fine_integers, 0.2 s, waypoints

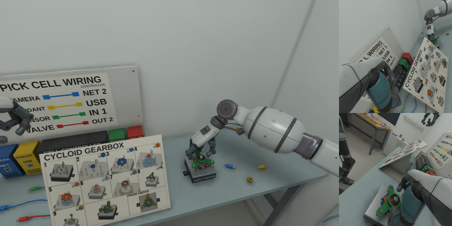R 548 -392 955, -3 0 -100, 19 98 0, 33, tips 23 22 137, 24 95 139, 9 54 93. L 643 217 1228, 0 0 -100, -65 76 0, 8, tips 24 -38 133, 26 -79 136, 9 -54 93. Base. Camera 129 -38 1553, 75 -35 -56, -42 -91 0
54752,-39194,95523,-2897,-30994,9,3255,2344,2169,13712,2355,9485,13897,871,5444,9268,64293,21703,122802,10842,-29461,-1,824,2376,-3771,13292,2610,-7868,13576,853,-5403,9261,0,0,0

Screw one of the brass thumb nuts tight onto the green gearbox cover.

54702,-39189,96749,-2897,-30992,9,3252,2337,2183,13711,2367,9482,13834,872,5447,9282,64294,21712,122801,10842,-29460,0,820,2385,-3788,13282,2612,-7830,13569,851,-5463,9229,-3,-1,-1
